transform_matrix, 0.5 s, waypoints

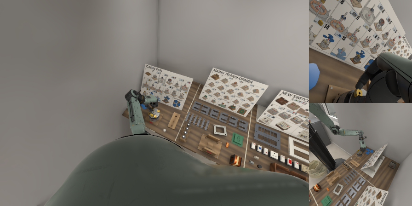R 609 -162 104, -24 -13 -96, 34 -94 4, 4, tips 14 38 148, 24 71 149, 8 52 80, -13 49 71. Base. Head -17 57. Camera 96 -20 1001, 52 -16 -84, -30 -95 0
matrix: 0.911 0.337 -0.238 0.609 0.315 -0.941 -0.126 -0.162 -0.266 0.039 -0.963 0.104; gripper: 0.004; thumb: 0.014 0.038 0.148; index: 0.024 0.071 0.149; middle: 0.008 0.052 0.080; ring: -0.013 0.049 0.071
base: 0.000 0.000 0.000
head: -0.302 1.001

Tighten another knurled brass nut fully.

matrix: 0.962 0.018 -0.272 0.608 0.008 -0.999 -0.037 -0.163 -0.273 0.033 -0.962 0.103; gripper: 0.000; thumb: 0.028 0.072 0.135; index: 0.027 0.044 0.138; middle: 0.008 0.054 0.076; ring: -0.013 0.051 0.068
